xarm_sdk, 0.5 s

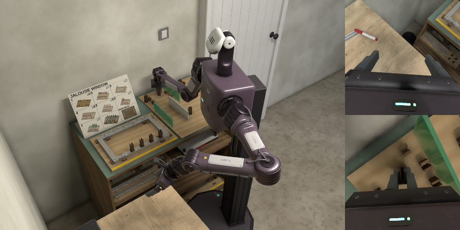R 228 -753 40, -3 -25 -97, -99 14 0, 15. L 473 273 266, 56 -32 -77, -50 -87 0, 110. Base. Camera 599 1207 1425, -18 -76 -63, -97 25 -2
right.set_servo_cartesian([227.8, -753.5, 40.4, -179.9, -14.8, -97.9])
right.set_gripper_position(119)
left.set_servo_cartesian([473.4, 272.7, 265.6, 179.9, -40.0, -30.0])
left.set_gripper_position(850)
base.move(0.0, 0.0, 0.0)

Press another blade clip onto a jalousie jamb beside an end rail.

right.set_servo_cartesian([227.9, -753.4, 80.9, -179.8, -14.9, -97.9])
right.set_gripper_position(3)
left.set_servo_cartesian([473.5, 272.8, 265.5, 179.9, -40.0, -29.9])
base.move(-0.1, 0.1, 0.0)
